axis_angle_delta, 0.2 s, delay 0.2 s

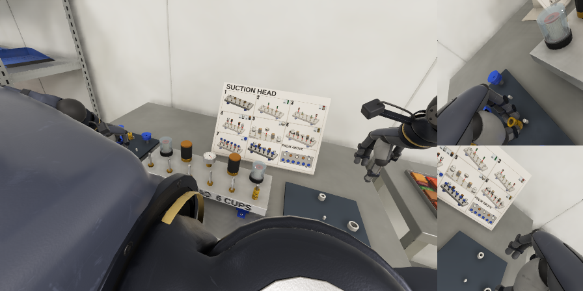R 489 -442 207, 0 0 -100, 100 -2 0, 52, tips 15 13 124, 24 80 126, 6 80 126, -10 40 66, -21 39 60. L 485 304 34, 0 0 -100, -98 19 0, 8, tips 15 -36 124, 25 -57 126, 6 -60 125, -10 -41 63, -21 -40 57. Base. Camera 20 -189 489, 81 21 -55, 30 -95 8

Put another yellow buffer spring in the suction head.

right position: 0.0 0.0 0.0; thumb: 0.0 0.0 0.0; index: 0.0 0.0 0.0; middle: 0.0 0.0 0.0; little: 0.0 0.0 -0.1
left position: 0.0 0.0 3.8; gripper: 0.0; thumb: 0.1 -0.7 -0.3; index: -0.2 0.6 -0.2; middle: 0.0 0.3 -0.1; ring: 0.0 0.0 -0.5; little: 0.0 -0.1 -0.3
base: 0.0 0.0 0.0
